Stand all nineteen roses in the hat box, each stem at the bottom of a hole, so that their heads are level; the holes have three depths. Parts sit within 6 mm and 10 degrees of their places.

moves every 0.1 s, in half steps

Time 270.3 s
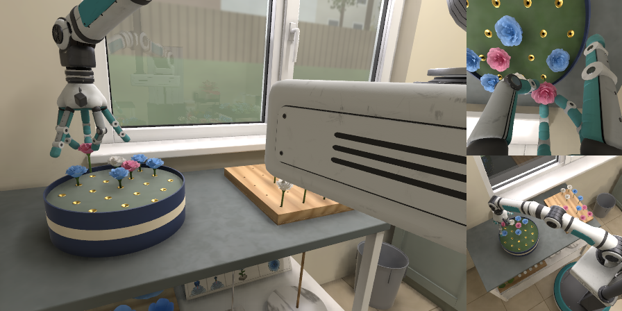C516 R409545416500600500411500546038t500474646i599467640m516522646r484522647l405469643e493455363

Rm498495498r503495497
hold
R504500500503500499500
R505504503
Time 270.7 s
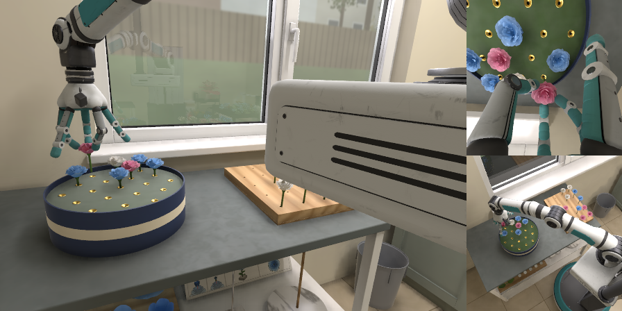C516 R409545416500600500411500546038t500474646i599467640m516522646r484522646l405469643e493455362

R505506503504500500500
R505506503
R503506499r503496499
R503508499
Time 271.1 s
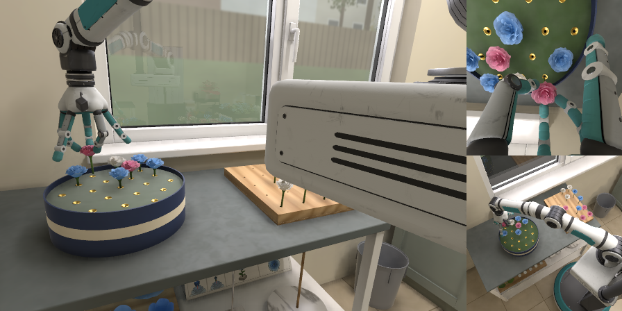C516 R410547416500600502411499546038t500474646i599467640m516522646r484522646l405469643e492455362

R503510499
R504510500
R504508500
R503508499
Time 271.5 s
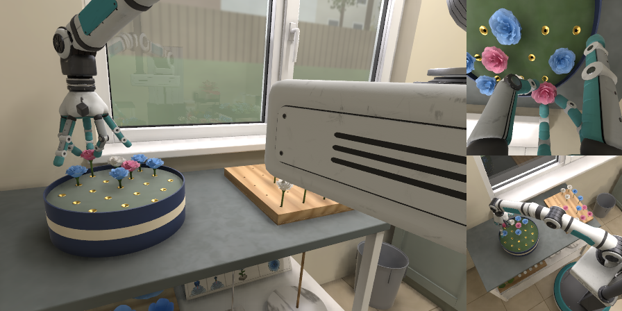C516 R410550417500600502411499546038t500474646i599467640m517522646r484522647l405469643e492457363

R503508499
R504508498
R506508499
R506508499
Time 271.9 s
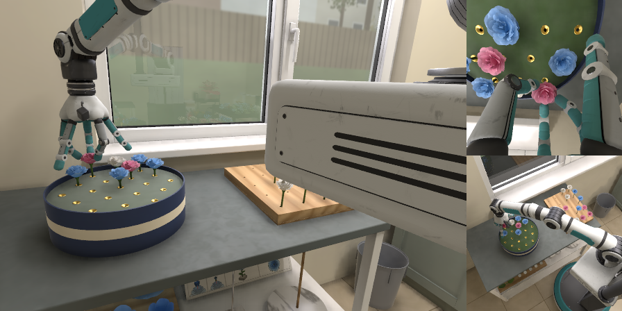C516 R410552416500600502411499546038t500474646i599467640m517522646r484522647l405469643e492458363

R504508500
R503510499
R503508499
R503504499
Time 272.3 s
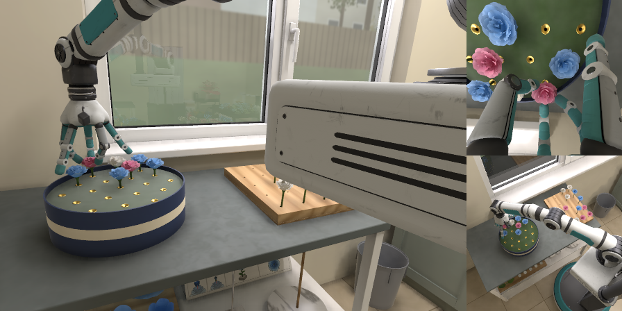C516 R410555417500600502411499546038t500474646i599467640m517522646r484522647l405469643e492460363

R503502499
R504502498
R504502500
R504502500
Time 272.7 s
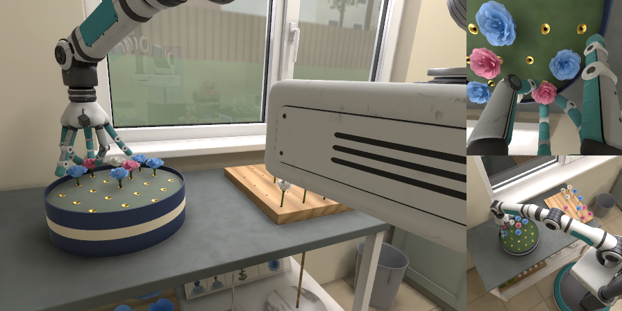C516 R410556417500600502411499546038t500474646i599467640m517522646r484522647l405469643e492460363

R504504498
R504506498
R504498500
R504496500
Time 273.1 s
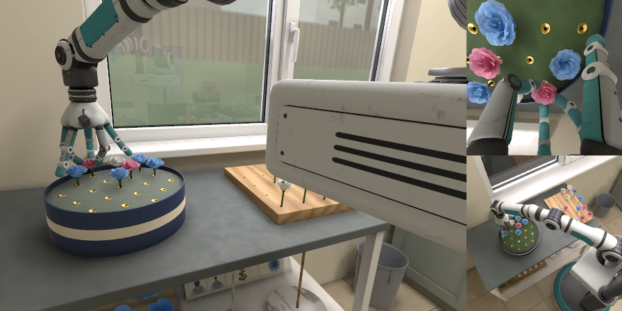C516 R410556417500600502411499546038t500474646i599467640m517522646r484522647l405469643e492461363

Rm496496499r503495498
hold
hold
hold
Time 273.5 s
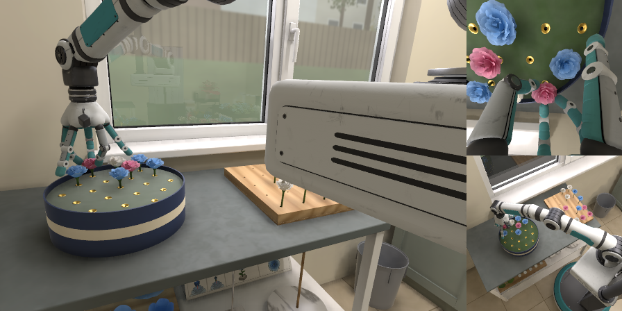C516 R410556417500600502411499546038t500474646i599467640m516523647r484522647l405469643e492460363

Rt500503499m499497499r502497499l498499499
Rt500501500m501500500r501500500l499500500
Rt500499500r500501500
Rm500501500r499501500
Rt500499500m500501500
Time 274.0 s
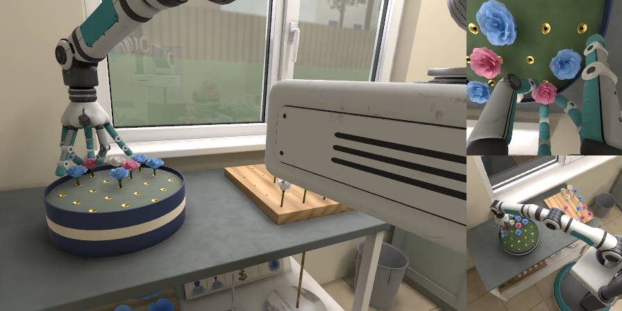C516 R410556417500600502411499546040t500472647i599467640m517523647r484523647l406470644e492460363

Rt500499500i501500499m501502500r499501500l498499499
Rt500494500i503499498m503504500r497504500l495498496
Ri508498494l490497493
Rt500496500i509497493m502502500l486495489
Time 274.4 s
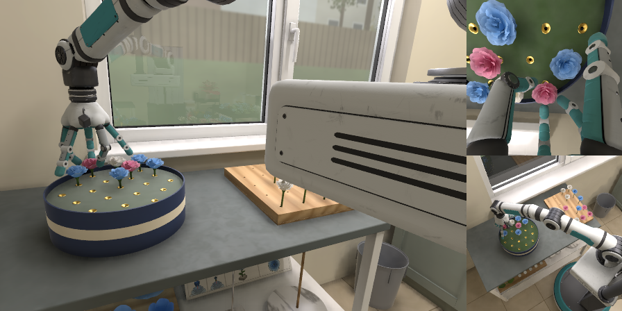C516 R410556417500600502411499546048t500468647i603466638m519527647r481526647l402468641e492460363

Ri505499496l487496490
Ri504499497r500500499l491497492
Ri504499496l494498495
Ri505498495
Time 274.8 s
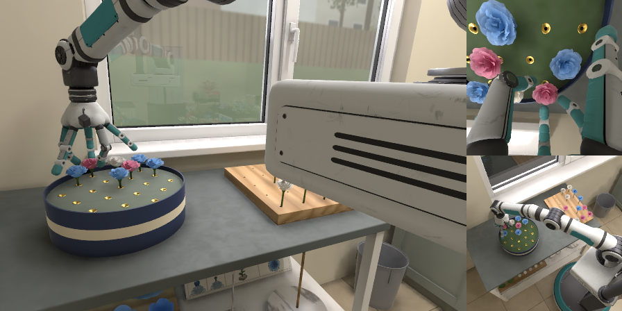C516 R410556417500600502411499546050t500467647i609465633m520527647r481527646l389464631e492460363

hold
Ri502499498
R504492498i502499498
R504484498i503499498
R504472500i504499496
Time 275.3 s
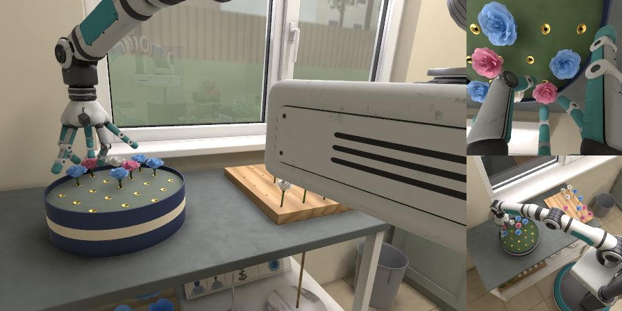C516 R410554417500600502411499546050t500467647i609464633m520527647r481527646l387463629e492459363

R504462500
R506452499i503499497
R509442501
R524444503t500497500m501502500r498502500
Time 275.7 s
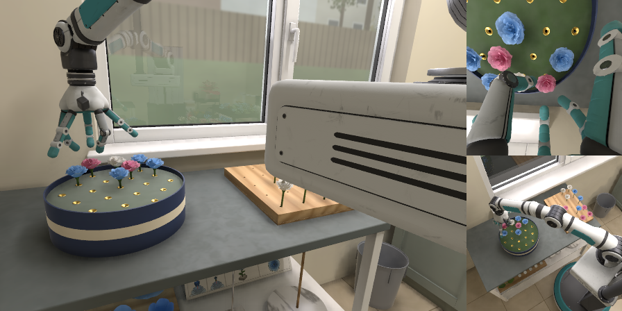C516 R410545417500600502411499546050t500467647i612463629m520527647r481527646l387463629e493453362

R548454506
R573468508t500498500
R590484511
R594496512499500502500
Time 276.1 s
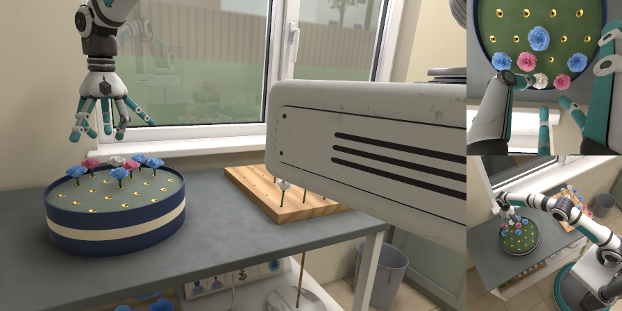C516 R424538419500600502411499546055t500464647i613463629m521529647r479529646l387463629e501435362

R596500513
R596500513
R595500510
R595498510500500500500
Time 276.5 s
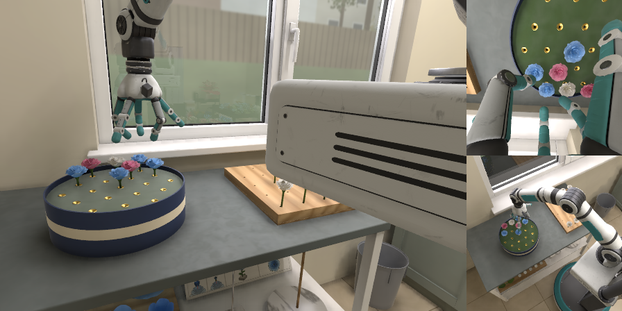C516 R445539422499600502411498546055t500464647i613463629m521529647r479529646l387463629e511422363

R596496513
R596496516
R596498513
R596500513499500502500
